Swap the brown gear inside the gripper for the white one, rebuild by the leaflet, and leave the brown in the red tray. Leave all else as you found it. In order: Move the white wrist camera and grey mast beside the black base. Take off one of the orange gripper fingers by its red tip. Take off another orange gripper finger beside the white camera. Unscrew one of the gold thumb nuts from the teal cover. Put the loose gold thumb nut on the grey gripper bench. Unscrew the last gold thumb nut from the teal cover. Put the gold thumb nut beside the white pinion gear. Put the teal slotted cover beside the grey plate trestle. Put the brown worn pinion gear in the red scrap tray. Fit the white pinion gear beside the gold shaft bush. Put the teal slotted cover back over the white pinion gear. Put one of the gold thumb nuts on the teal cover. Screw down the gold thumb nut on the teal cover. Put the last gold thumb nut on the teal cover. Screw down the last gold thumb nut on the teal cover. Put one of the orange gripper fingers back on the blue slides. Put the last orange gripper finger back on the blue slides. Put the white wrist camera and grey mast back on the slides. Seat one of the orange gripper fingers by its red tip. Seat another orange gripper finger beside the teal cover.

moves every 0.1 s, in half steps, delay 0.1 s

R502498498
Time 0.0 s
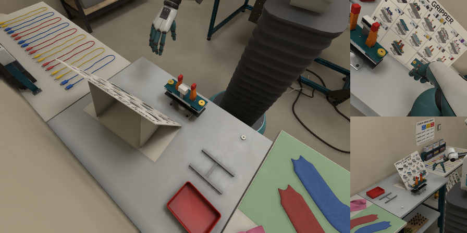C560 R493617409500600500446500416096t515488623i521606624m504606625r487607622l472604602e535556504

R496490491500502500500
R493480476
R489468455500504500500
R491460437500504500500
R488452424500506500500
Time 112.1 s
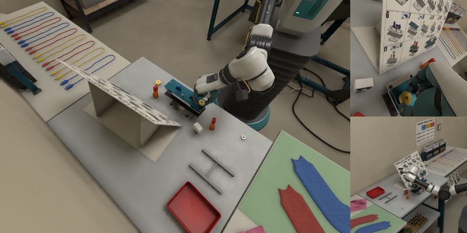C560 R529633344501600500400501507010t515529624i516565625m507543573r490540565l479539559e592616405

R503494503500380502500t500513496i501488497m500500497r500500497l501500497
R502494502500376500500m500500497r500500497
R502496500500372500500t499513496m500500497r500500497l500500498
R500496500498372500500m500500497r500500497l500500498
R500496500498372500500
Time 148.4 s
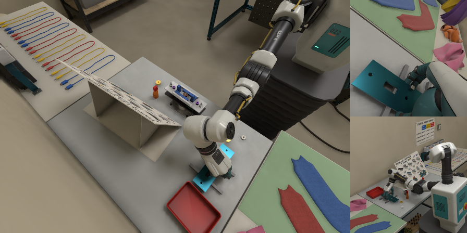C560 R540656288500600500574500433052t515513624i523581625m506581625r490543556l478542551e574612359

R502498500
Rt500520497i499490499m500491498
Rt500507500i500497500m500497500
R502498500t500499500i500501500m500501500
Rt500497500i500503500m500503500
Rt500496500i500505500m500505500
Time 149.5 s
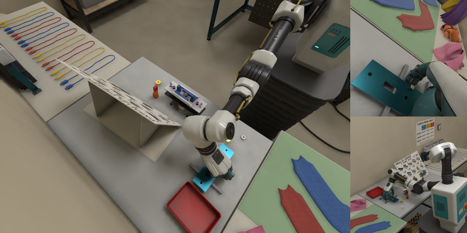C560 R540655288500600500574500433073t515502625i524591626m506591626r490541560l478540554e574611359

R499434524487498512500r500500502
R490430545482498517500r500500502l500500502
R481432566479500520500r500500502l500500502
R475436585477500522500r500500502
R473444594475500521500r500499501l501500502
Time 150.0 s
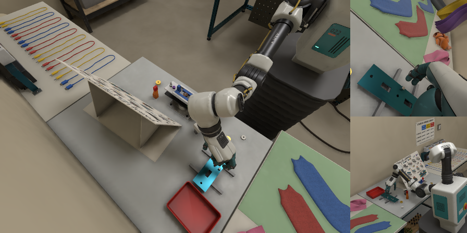C560 R537640295489599488575500433072t515503624i524590626m506590626r490541564l478540557e575621364

R467452601475498521500r500499501
R463460604477498522500
R458466606480498518500l500499501
R461472604482498515500
R463474604485500511500
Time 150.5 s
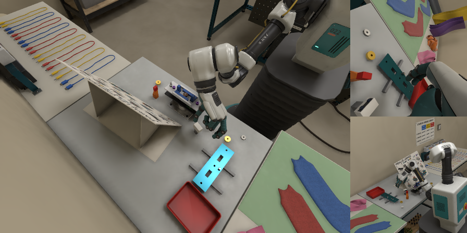C560 R528629318472591469575500434072t515503624i524590626m506590626r490540566l479539559e566634387

R467478605488500510500
R467482605492500508500
R465486603494498507500
R465490595495498503500
R469496585496500501500
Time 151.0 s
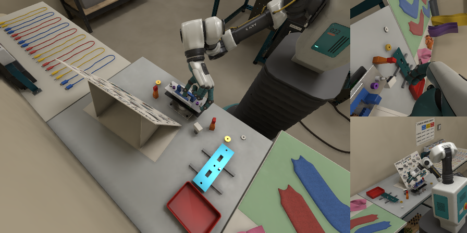C560 R519625343465585461575501434072t515503624i524590626m506590626r490540566l478539560e551628428

R475504566498500502500
R484512544
R493512523
hold
hold
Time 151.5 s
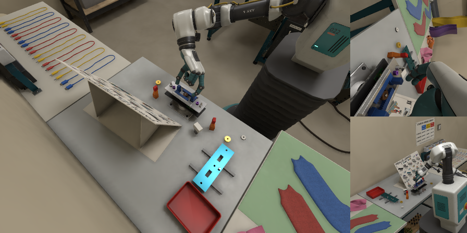C560 R513627358464584459576500435072t515503624i524590626m506590626r490540566l478539560e548611455

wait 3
Rt500499500i499501500m500498499
Rt500495500i497506500m499483494
Rt500490500i494511500m499465479
Rt500487499i493513498m500458458
Rt500489499i494509498m501471457
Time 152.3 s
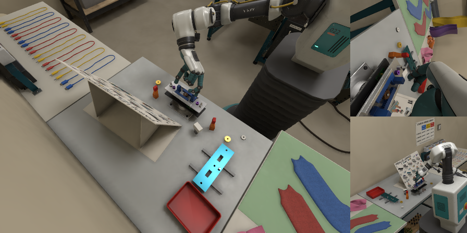C560 R513627358464584459576500435070t515494624i518602625m505555604r490540566l478539560e549610456

hold
Ri499503499
Rm500500496
Rt500502501i500498501
Rt500512502i500489502
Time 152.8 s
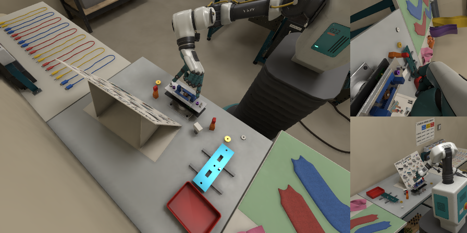C560 R513627358464584459576500435072t515488623i515606624m506543575r490540566l478539560e549610456

Rt500511501i500489501
Rt500513501i500486501
Ri500489500
Ri500488500
Rt500503498i500489500
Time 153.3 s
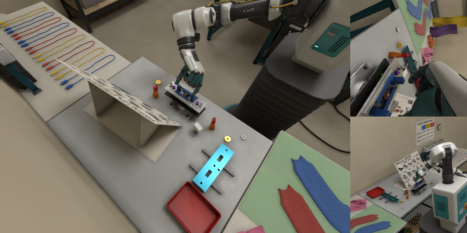C560 R513627358464584459576500435047t515504626i515587626m506544574r490540566l478539560e549610456

Rt500507499i500489500
Rt500510500i500488500
Rt500511500i500487500
Rt500511500i500494500
Rt500510500i500495500
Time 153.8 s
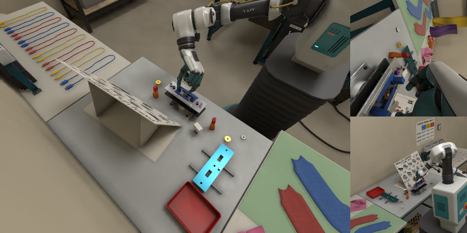C560 R513627358464584459576500435027t515515625i515569626m506544574r490540566l478539560e549610456

Rt500510500
Rt500501500i500494499
Rt500501500i500499500
Rt500505499i500496499
Rt501515497i501489497m500500498r500500498l501501498
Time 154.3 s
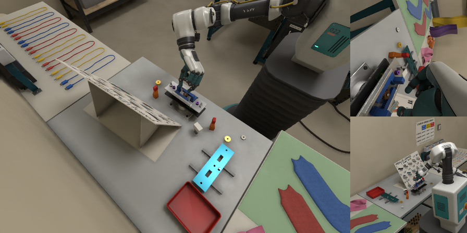C560 R513627358464584459576500435017t515522625i515565625m506544574r490540566l478539560e549610456

R502500500t500502500i500501500m500500501r499500500l501500500
R504504501t500499501m500500501r500500501
R506508501r500500501l500500501
R506508501
R506508501
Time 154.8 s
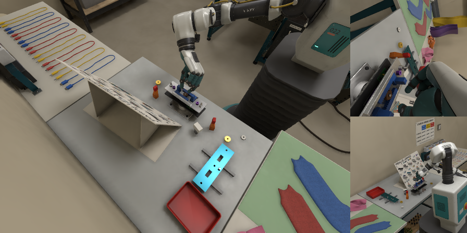C560 R513628358464584459576500435012t515527625i516565625m506544574r490540566l479539560e549610456

R504508501
R504510501
R504510501
R504508501
R504508501
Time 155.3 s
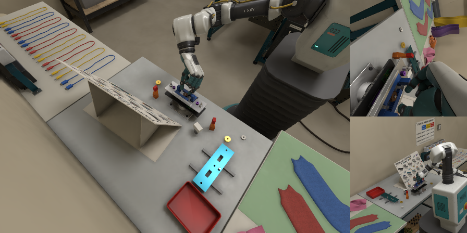C560 R514631359464584459576500435012t515527625i516565625m506544574r490540566l479539560e550610457

R504508501
R502510498
R502510498
R502510498
R502510500
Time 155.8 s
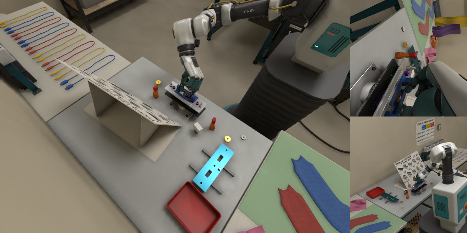C560 R514634358464584459576500435012t515527625i516565625m506544574r490540566l479539560e550612458

R502510498
R502510498
R502510498
R502508498
hold
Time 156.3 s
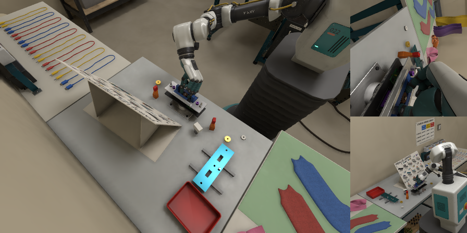C560 R513638358464584459576500435012t515527625i516565625m506544574r490540566l479539560e551614457

R502496500
hold
Ri499501500
hold
Rt500501499
hold
Rt500502499i500499500
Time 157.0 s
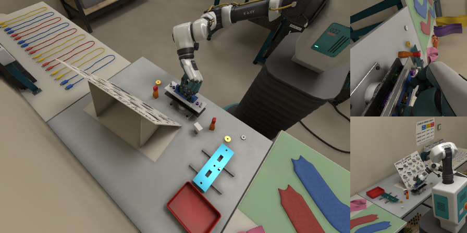C560 R513638358464584459576500435012t515528624i515566625m506544574r490540566l479539560e551614457

Rt500504500i500495500
hold
Ri501495500
R502498498t501500500i500498499
Rt501505499i501494498m500500498r500500498l500500499
Rt501507498i501493498m500500497r500500497l501500497
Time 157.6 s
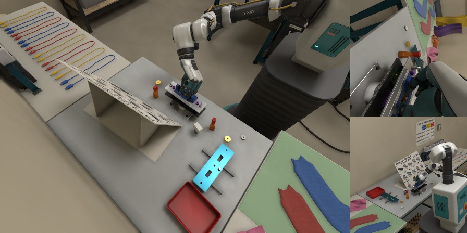C560 R513638358464584459576500435008t515530624i515562626m506544574r490540566l479539560e551614457

R502500500t501506499m500500497r500500497
Rt501505499i501496499m500500497r500500497
Ri501495499m500500497r500500497l500500498
Rt501506499i501494499m500500497l500500498
Rt501507498i501494498m500500497r500501497l500500498
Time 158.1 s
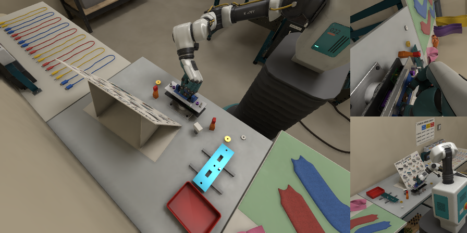C560 R513638358464584459576500435007t515530624i516561625m506544570r490540562l479539556e551614457

Rm500500497l500501498
Ri501494498m500500497r500501498
Rm500500497r500501498l500501498
hold
R502494498
R502488498
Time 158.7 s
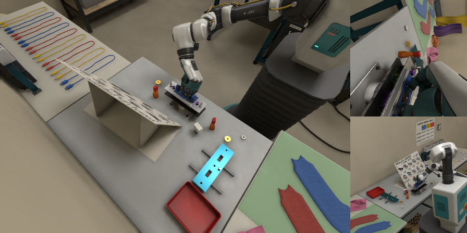C560 R513638358464584459576500435007t515531624i516561625m506544565r490541558l479540553e551614457

R502482498
R502476498
R502474498
R502474498
R502476500
